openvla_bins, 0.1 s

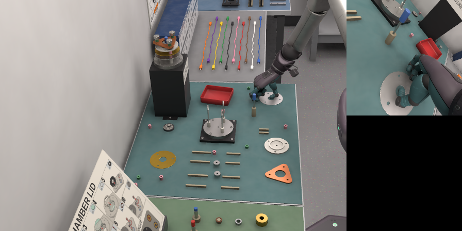R 374 -61 2010, 8 80 60, -98 17 -10, 29, tips 16 16 107, 16 78 107, 6 44 74, -10 40 66, -21 39 60. Base. Camera 1180, -8 -80 -60

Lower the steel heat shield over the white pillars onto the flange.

128 128 128 128 128 128 60 128 130 128 128 126 128 128 128 128 128 128 128 128 128 128 128 128 128
